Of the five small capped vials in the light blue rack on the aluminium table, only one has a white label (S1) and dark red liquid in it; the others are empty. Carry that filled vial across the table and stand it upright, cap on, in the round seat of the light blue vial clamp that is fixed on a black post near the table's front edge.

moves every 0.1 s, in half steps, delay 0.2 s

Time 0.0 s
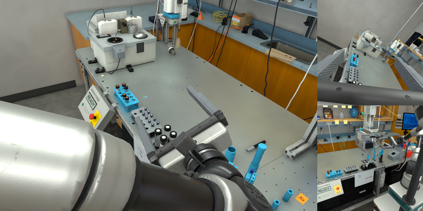C537 R504581357468507595585457532128e455527275

hold
R498502511498502500500
R498504527497506503500
R495508557493510506500
R492510586488514509496
R488516610484518510500
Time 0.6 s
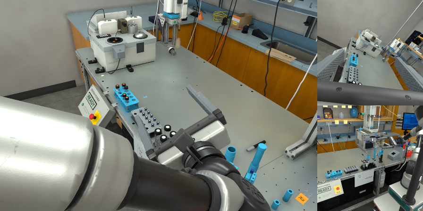C537 R504581360470508595586458530128e454527275

R483520626482522511495
R480524628480524511500
R476526629481526513494
R475528627481526513500
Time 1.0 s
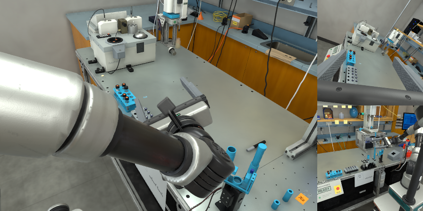C537 R502584378479515597591466524119e451521283

R474530628481526513495
R474532628481526513500
R470532629481526513495
R465534628480526511500
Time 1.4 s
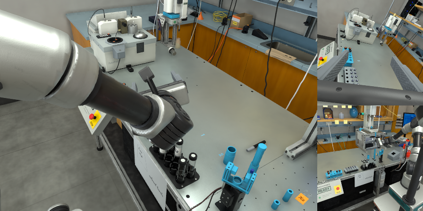C537 R498589401492525597596476514108e447516293

R460536623478526512494
R456540622480526511500
R453544621481526513495
R450548617481526513500
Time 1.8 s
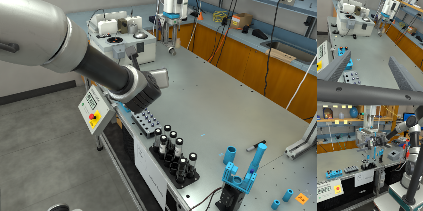C537 R492595423504536593599484502097e444514303

R447552614481524513495
R440556607481524513500
R439562603481524513494
R437568598481524513500
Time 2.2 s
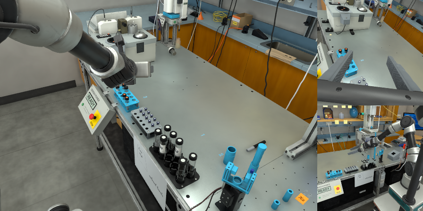C537 R483603443514546587599491489087e444515316

R440570593482524511500
R441572588482524511495
R443574586482524511500
R440578585482522511496
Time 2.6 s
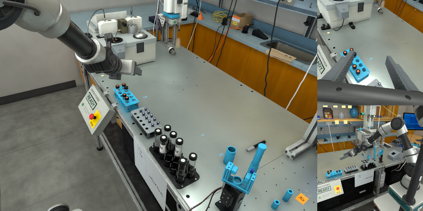C537 R472615459521557579597497476076e435517337

R435584582483522508500
R436582577489516505500
R439576570494510501500
R456560558
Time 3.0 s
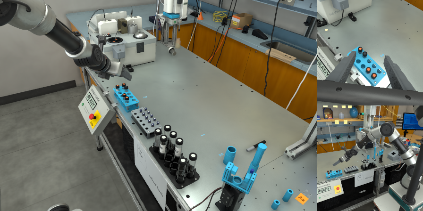C537 R461630473526567569593500464072e420524358

R467546543
R480528528e466532531
R491514513
hold
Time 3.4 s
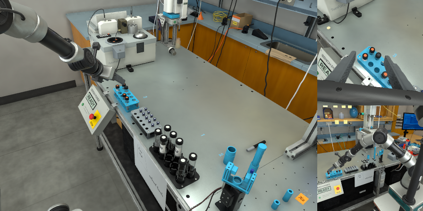C537 R453640483528568567592500462072e408534372

hold
hold
hold
R502508518500500500476
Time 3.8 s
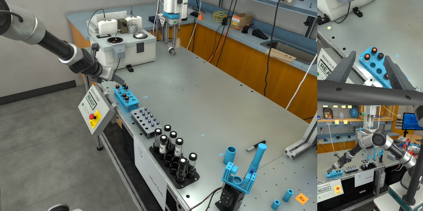C537 R453641484528568568592500462072e405536374

R506516534500500500460
R509530545500500500460
R510538541500500500481
R505542528
R503542514
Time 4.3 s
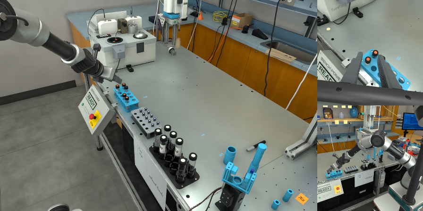C537 R454643488528568567592500462031e407540376

R499536504
R500526502
hold
R500506500
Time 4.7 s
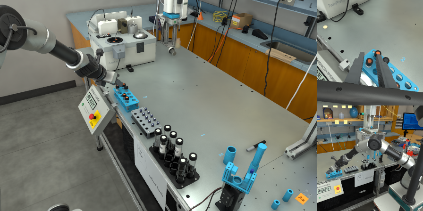C537 R454650492528568567592500462030e408546380

hold
hold
hold
R500500500500500500480
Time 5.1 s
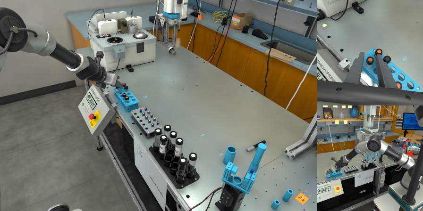C537 R454652492528568568592500462030e407548381

hold
hold
hold
hold
hold
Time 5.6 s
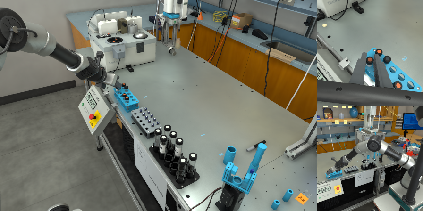C537 R454652492528568568592500462019e407548381

R500482500
R500462500
R502440500
R503428497
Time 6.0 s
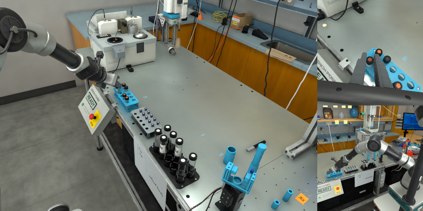C537 R454652492528568568592500462018e407547381

R508416490498504500500e525448461
R518408479500508500500e524440453
R540408453500516500500e510434448
R563418429500524500500e495434448
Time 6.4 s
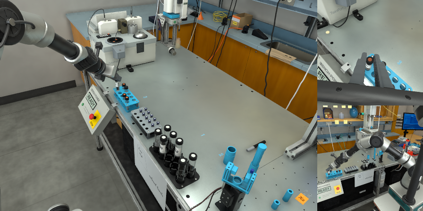C537 R455640491528568567592500461018e410540376

R581434408500530500500e480440451
R586450399500534500500e473450457
R589462394500536500500e469460464
R587466394500536500500e472466470
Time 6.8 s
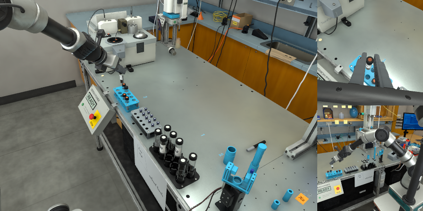C537 R464626481536568564587500450018e410529367

R585468395500538500500e478468470
R585468391498538500500e484470469
R583470385498538500500e486472468
R582470381500536500500e486474468
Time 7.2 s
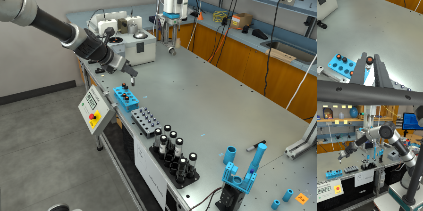C537 R479619463549568555575501433018e405522361

R579472378500538500500e489476470
R577474378500538500500
R577476378500538500500
R577478376500538500500
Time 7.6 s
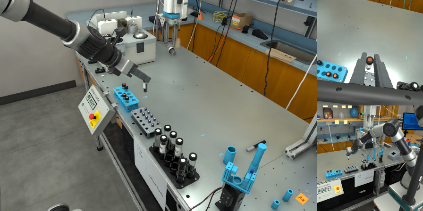C537 R493614442559568543558501419018e403517355

R574480373500536500500
R573482369498538499500
R570484366498538500500
R568486366498538500500
